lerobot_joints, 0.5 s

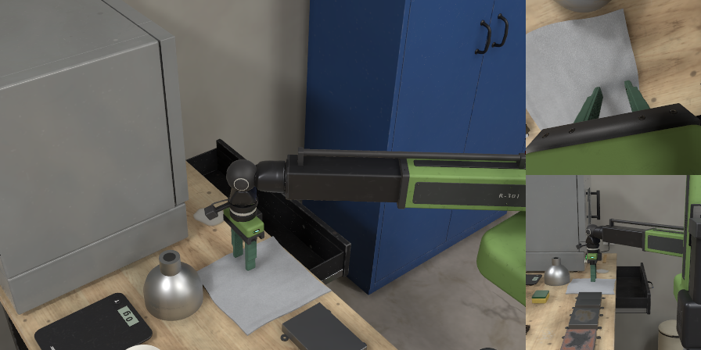R joints -51 229 0 -90 -37, 524 581 924, 0 0 -100, 100 -4 0, 45. Torso joints 681. Camera -533 1293 2121, 65 -47 -59, -59 -81 0
{"j1.pos": -50.8, "j2.pos": 228.8, "j3.pos": -0.1, "j4.pos": -89.8, "j5.pos": -37.1, "grip.pos": 41, "t1.pos": 680.6}

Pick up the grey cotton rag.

{"j1.pos": -50.9, "j2.pos": 228.8, "j3.pos": -0.2, "j4.pos": -89.8, "j5.pos": -37.1, "grip.pos": 41, "t1.pos": 674.4}
